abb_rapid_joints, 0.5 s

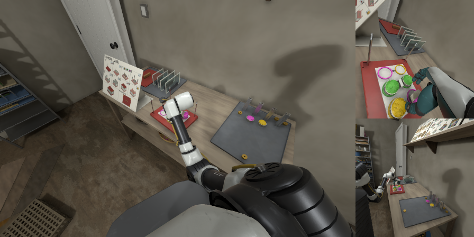R joints 22 1 104 -16 -85 27, 540 -286 107, 12 1 -99, 86 -50 9, 56, tips 15 11 125, 24 82 125, 7 83 126, -10 40 66, -22 40 59. Torso joints 359. Base. Camera 76 -39 637, 58 -30 -76, -45 -89 1
MoveAbsJ [22.2,1.3,103.9,-15.8,-85.0,27.2], vmax, fine, tool0;
g_MoveTo 56.4;
Set_thumb [14.8,11.2,124.5];
Set_index [23.9,82.4,125.3];
Set_middle [6.7,82.8,125.6];
Set_ring [-10.0,39.9,66.1];
Set_little [-21.6,39.5,59.5];
Set_torso [358.7];
Set_base [0.0,0.0,0.0];

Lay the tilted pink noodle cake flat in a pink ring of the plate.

MoveAbsJ [23.4,1.6,100.2,-25.3,-89.0,45.9], vmax, fine, tool0;
g_MoveTo 56.5;
Set_thumb [14.8,11.1,124.5];
Set_index [24.4,82.2,125.3];
Set_middle [6.6,82.9,125.6];
Set_ring [-10.0,39.9,66.2];
Set_little [-21.5,39.6,59.4];
